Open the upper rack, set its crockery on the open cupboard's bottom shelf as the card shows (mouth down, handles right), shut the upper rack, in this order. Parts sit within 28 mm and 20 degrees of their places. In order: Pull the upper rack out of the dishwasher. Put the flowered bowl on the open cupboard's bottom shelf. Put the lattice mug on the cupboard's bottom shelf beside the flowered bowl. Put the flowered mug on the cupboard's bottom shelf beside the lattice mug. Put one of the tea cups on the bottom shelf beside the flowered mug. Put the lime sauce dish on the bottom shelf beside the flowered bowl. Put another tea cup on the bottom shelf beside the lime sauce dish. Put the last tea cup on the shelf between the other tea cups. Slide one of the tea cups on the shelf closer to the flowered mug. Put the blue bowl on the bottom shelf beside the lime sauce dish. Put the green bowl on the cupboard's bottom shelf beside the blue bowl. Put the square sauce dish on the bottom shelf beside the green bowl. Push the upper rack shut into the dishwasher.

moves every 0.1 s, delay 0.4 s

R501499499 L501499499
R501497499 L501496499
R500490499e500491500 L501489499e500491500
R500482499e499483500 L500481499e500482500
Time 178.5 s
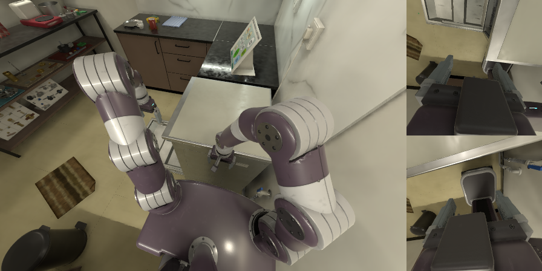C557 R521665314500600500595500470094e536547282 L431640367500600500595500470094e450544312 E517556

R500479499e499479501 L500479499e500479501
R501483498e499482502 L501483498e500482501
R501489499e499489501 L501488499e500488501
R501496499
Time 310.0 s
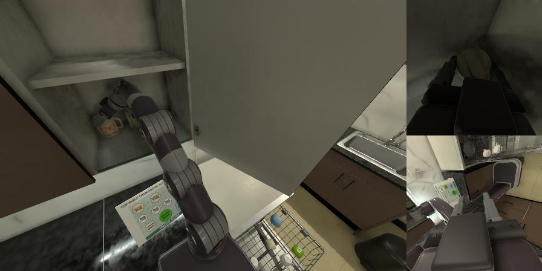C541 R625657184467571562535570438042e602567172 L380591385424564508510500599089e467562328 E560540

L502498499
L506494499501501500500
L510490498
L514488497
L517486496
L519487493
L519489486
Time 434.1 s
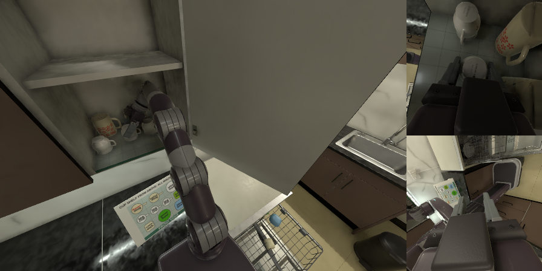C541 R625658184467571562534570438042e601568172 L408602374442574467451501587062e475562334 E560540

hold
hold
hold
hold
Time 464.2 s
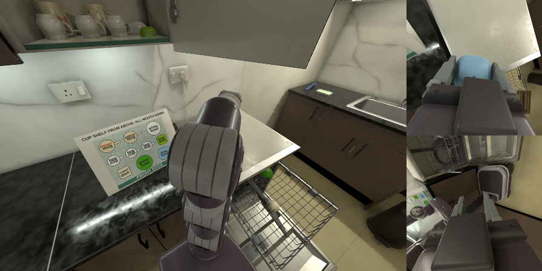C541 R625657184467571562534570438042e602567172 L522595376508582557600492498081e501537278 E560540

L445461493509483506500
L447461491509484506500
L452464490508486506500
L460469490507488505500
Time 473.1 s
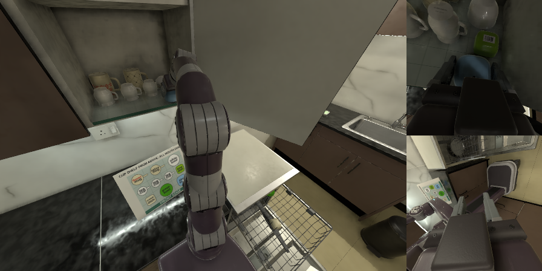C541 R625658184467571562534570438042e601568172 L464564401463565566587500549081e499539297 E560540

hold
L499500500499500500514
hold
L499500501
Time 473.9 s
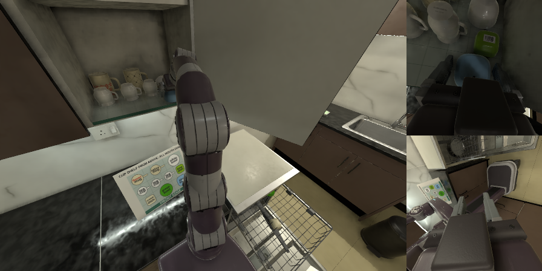C541 R625658184467571562534570438042e601568172 L464564401463566565587500549094e499539298 E560540

L501496495
L503494490
L505492486
L507491483
L510494481
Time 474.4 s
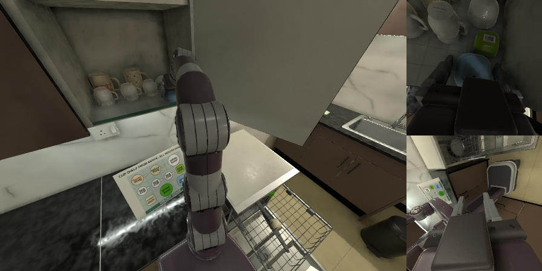C541 R625658184467571562534570438042e601568172 L464564401463566565587500549094e499539297 E560540

L512500479
L512508477
L510513472
L503516466
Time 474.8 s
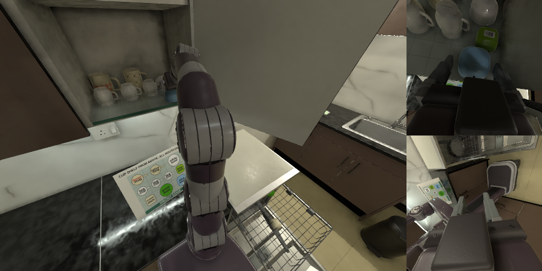C541 R625658184467571562534570438042e601568172 L467560394463566566587500549094e500538292 E560540

L496516464
L493513468
L493510477
L496505490
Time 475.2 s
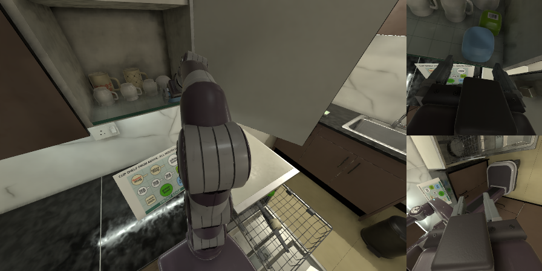C541 R625658184467571562534570438042e601568172 L472564382463566566587500549094e502537280 E560540

hold
hold
L499500501
L499500500
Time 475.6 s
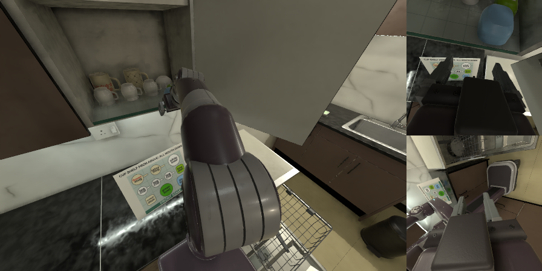C541 R625658185467571562534570438042e601568173 L470570370464566566587500549094e506539267 E560540

B504495500
B513485500
B522474500
B527467500
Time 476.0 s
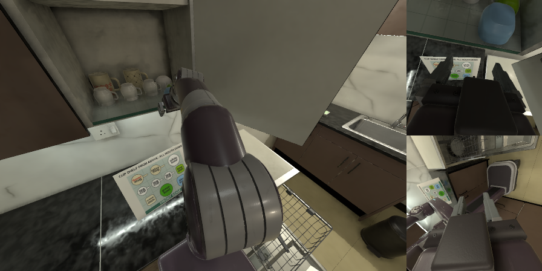C541 R625658184467571562534570438042e601568172 L470570370463566565587500549094e506539266 E560540

B527466501
B522473501
B512485500
hold
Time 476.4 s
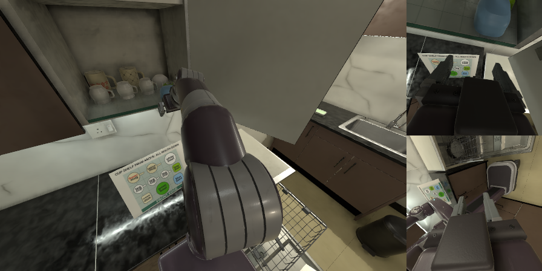C541 R626657184467571562535570438042e602568172 L471570370464567565587500549094e506539266 E560540

hold
hold
hold
hold
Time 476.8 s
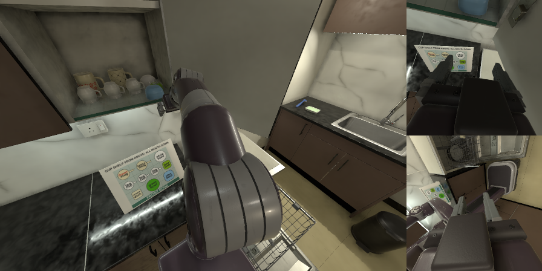C540 R623659185466571562534571438042e597568174 L469569371463566565587501549094e502539268 E560540

hold
L500500501
hold
hold
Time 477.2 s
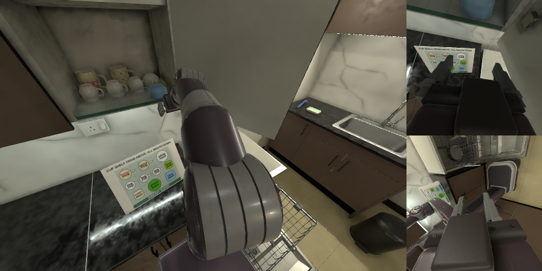C541 R625658184467571562535570438042e602568172 L470570370464567565587500549094e507539266 E560540

hold
R500501500 L500501500
R500504500e500505500 L501504500e500504500
R500508500e500509500 L500508500e500509500
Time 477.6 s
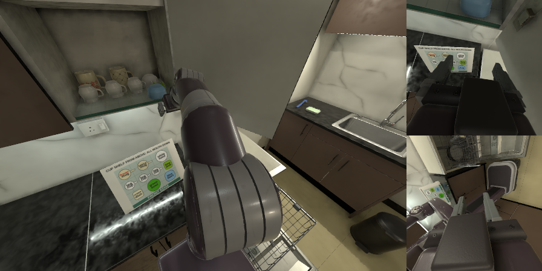C541 R625658184467571562534570438042e601568172 L470570370463566565587500549094e506539266 E560540

R499512501e500513500 L499512501e500514500
R499515501e500517500 L499516501e500517500
R500519501e500520500 L499520501e500519500
R500523500e501522499 L499524501e500520500
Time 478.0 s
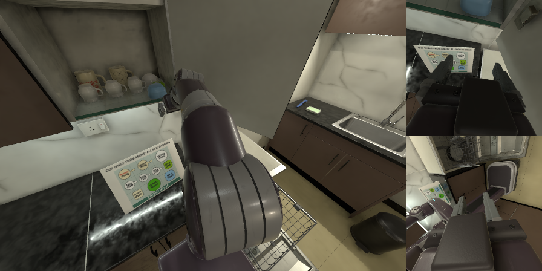C541 R625658184467571562534570438042e601567172 L470570370463566565587500549094e506538266 E560540

R499524500e502523499 L499525500e500520499
R499521501e501521499 L499522500e500520500
R499518501e500519500 L499519501e500520500
R499519500e500520500 L499519501e500520500
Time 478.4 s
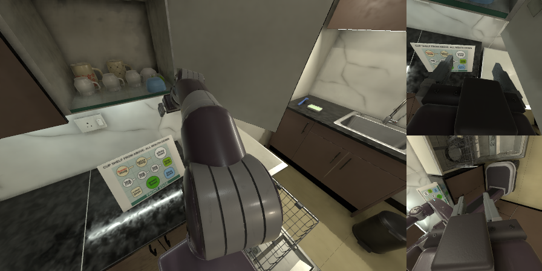C541 R625659184467571562534570438042e602567172 L470571370464566565587500549094e506538266 E560540

R499519500e500520500 L499520501e500520500
R500520501e500520500 L499521501e500520500
R500519501e500520500 L500520501e500520500
R499519500e500520500 L500520500e500520500
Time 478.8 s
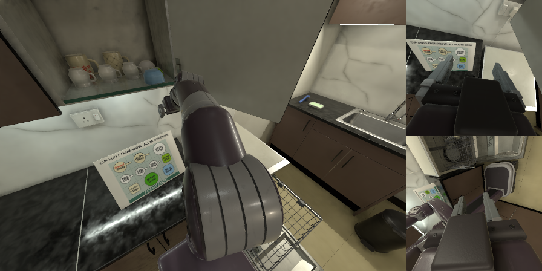C541 R625659184467571562534570438042e602567172 L470571370463566565587500549094e506538266 E560540

R499519500e500520500 L499519500e500520500
R499520501e500520500 L499520501e500520500
R500519501e500520500 L499520501e500520500
R500518500e500519500 L499519501e500520500
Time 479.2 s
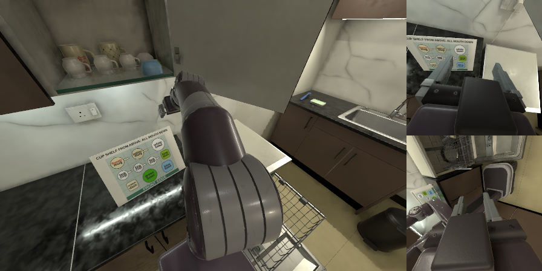C541 R625660184467571562534570438042e602568172 L470572370463566565587500549094e506538266 E560540

R499519500e500520500 L499520501e500520500
R499519501e500520500 L499520500e500520500
R500519501e500520500 L499520500e500520500
R500518500e500520500 L500519501e500520500
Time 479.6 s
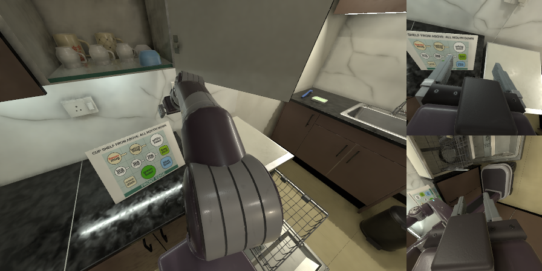C541 R625660184467571562534570438042e602568172 L470572370463566565587500549094e506538266 E560540

R499519500e499520500 L500519501e500520500
R499519500e500520500 L499520501e500520500
R500520501e501520500 L499521500e500520500
R500519501e500520500 L499520500e500520500
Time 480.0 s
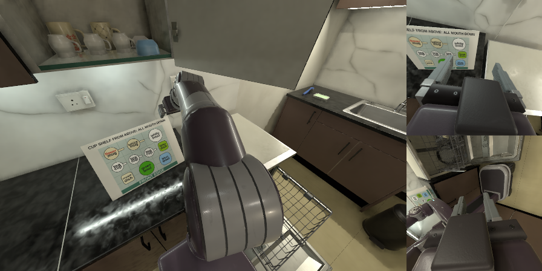C541 R625660184467571562534570438042e602568172 L470572370463566565587500549094e506538266 E560540

R499518500e499520500 L499519501e500520500
R499519500e500520500 L499520501e500520500
R499519501e500520500 L499520501e500520500
R500519501e500520500 L500519501e500520500
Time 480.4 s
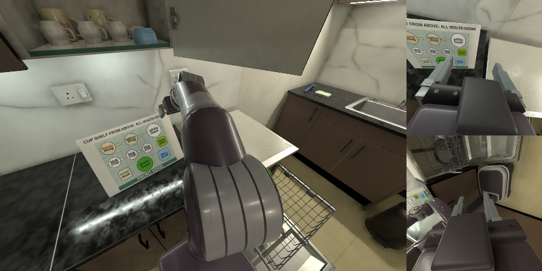C541 R625660184467571562534570438042e602568172 L470572370463566565587500549094e506538266 E560540

R500518500e500519500 L500518500e500520500
R499515500e498517501 L499516500e500520500
R499510500e498513501 L499511501e500516501
R500505501e499508501 L499506501e500509501
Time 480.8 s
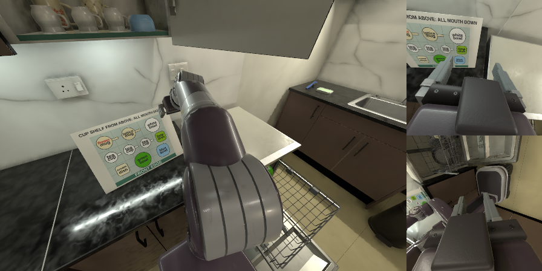C541 R625659184467571562534570438042e602568172 L470571370463566565587500549094e506538266 E560540

hold
hold
hold
hold
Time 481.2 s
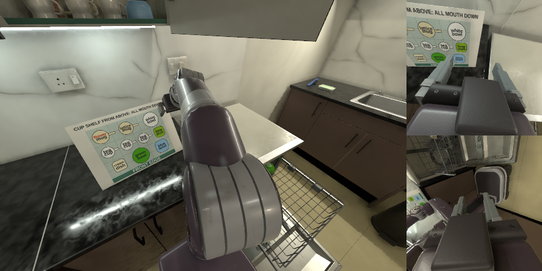C541 R625658184467571562534570438042e601567172 L470570370463566565587500549094e506539266 E560540

R499500500 L502503501
L512510504498502498500
L525518508496504496500
L538527511494505494500
L547532511493506493500
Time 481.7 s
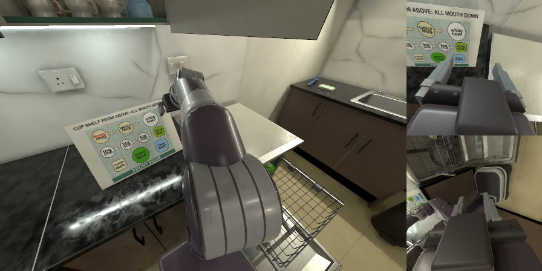C541 R625658184467571562534570438042e601568172 L470570370463566565587500549094e506539266 E560540

L552533509493507494500
L554532507493508495500
L556530505494508496500
L556529502495508496500
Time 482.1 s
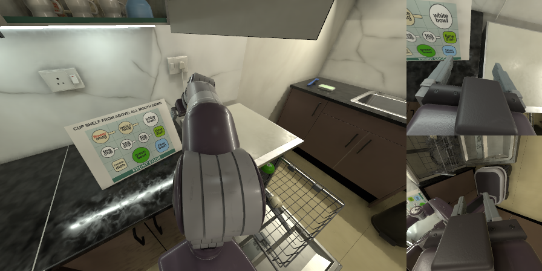C541 R625658184467571562534570438042e601568172 L483579374471573562590498544094e503538269 E560540

L556528499495507496500
L557528496496507497500
L558527494497507498500
L556526492497507499500
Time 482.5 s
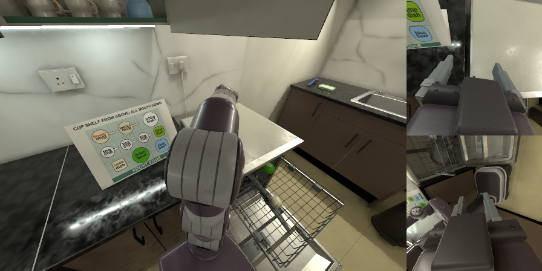C541 R625658184467571562534570438042e601568172 L508592376482580558594496535094e501537276 E560540

L555526490498507499500
L555527488498507498500
L554527486499506499500
L553527485500506499500
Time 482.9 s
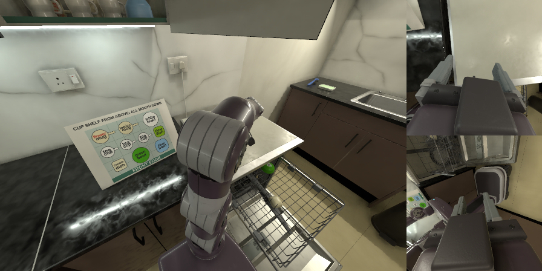C541 R625658184467571562534570438042e601568172 L533604374489583555596496526094e503537285 E560540

L552528484501505499500
L550530483501505500500
L548532483501505500500
L547535483502504500500
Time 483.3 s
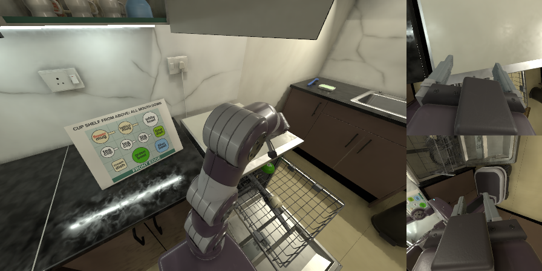C541 R625658184467571562534570438042e601568172 L557616368493584554598497517094e513539294 E560540

L545537485504504500500
L543539488505504499500
L541542492505504499500
L539545497506505499500
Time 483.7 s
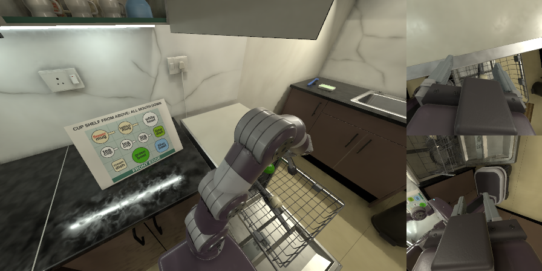C541 R625658184467571562534570438042e601568172 L579630361496583556599497511094e529544299 E560540

L535547504507505499500
Re500502500 L532549511508506499500e539542509
L527547520509508499500
L522547528509509498500
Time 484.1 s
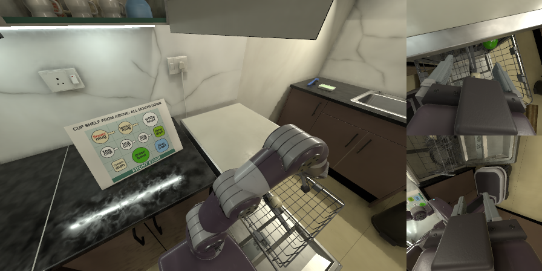C541 R625658184467571562534570438042e601568172 L599648357498578562600498506094e548556301 E560540

L517544536508510498500
L512541541507511499500
L507536542507510500500
L504532541506509500500
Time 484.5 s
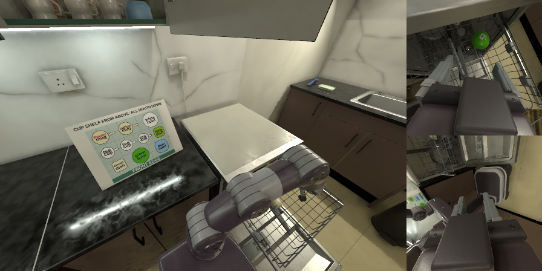C541 R625659184467571562534570438042e600569172 L612670363504570572600498497094e565575305 E560540

L503527536504507500500
L503522530502505500500
L503516523
L502512516
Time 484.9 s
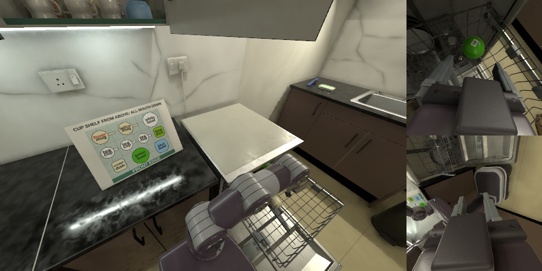C541 R625659184467571562534570438042e600569172 L618687381514562577598499483094e570596315 E560540

L501506509
hold
L499499501
hold
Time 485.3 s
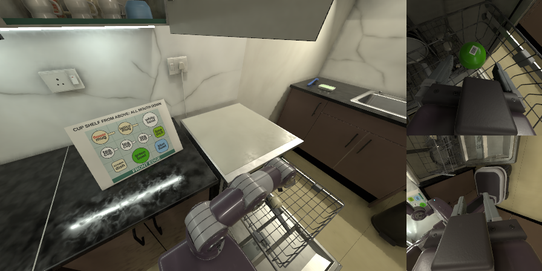C541 R625659184467571562534570438042e600569172 L619697392518560578597500477094e569610323 E560540

L499500502
L500501506
L501503511
L501507516
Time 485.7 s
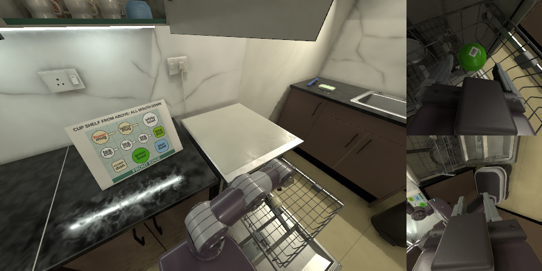C541 R625659184467571562534570438042e600569172 L620698394518560578597500477094e569612324 E560540

L502508519
L502510519
L502512517500500499500
L503513516
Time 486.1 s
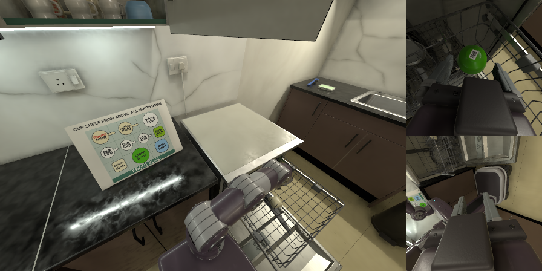C541 R625659184467571562534570438042e600569172 L620699398518560578597500477094e568615325 E560540

L503512516
L503510514501500500500
L502508510e490542497
L500504505e493526498
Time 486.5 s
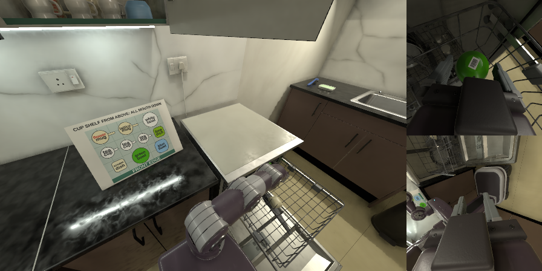C541 R625659184467571562534570438042e600569172 L621704405518560578597500478094e567625328 E560540

L500501502500501499500e497511499
hold
hold
hold
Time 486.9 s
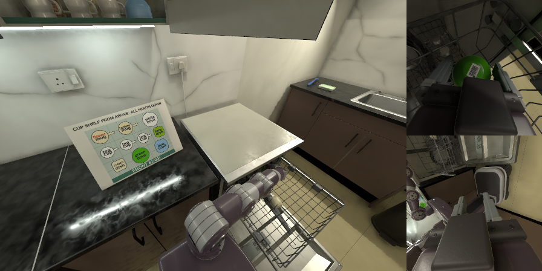C541 R625658184467571562534570438042e600568172 L623708411517560578598500478094e563641328 E560540

hold
L498498499500500500496
hold
hold
L499499499500500500496
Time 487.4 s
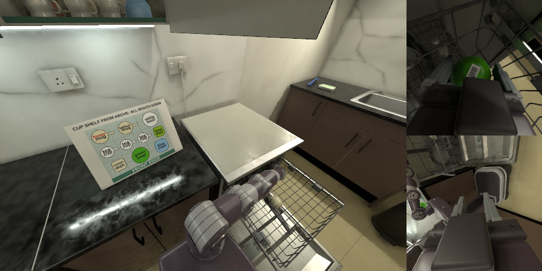C541 R625658184467571562534570438042e600568172 L623708411518560578597500477094e562644328 E560540

hold
L499499500500500500496
hold
L498499499500500500496
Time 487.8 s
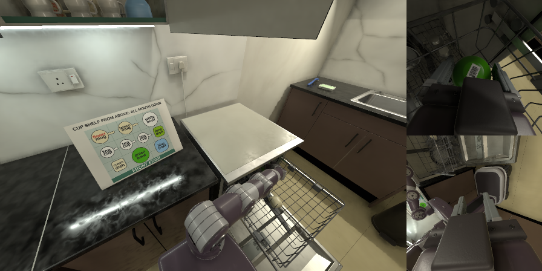C541 R625658184467571562534570438042e600568172 L623708411518560578597500477087e563642328 E560540

L498499499
hold
hold
hold
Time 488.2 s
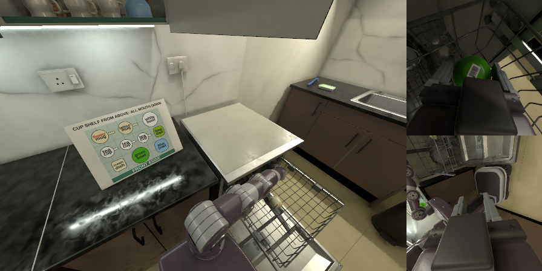C541 R625658184467571562534570438042e600568172 L623708411518560578597500477087e563643328 E560540

L497494495
L496489488
Re501499500 L494484481500500500505e512451500
L493479476
L492475471
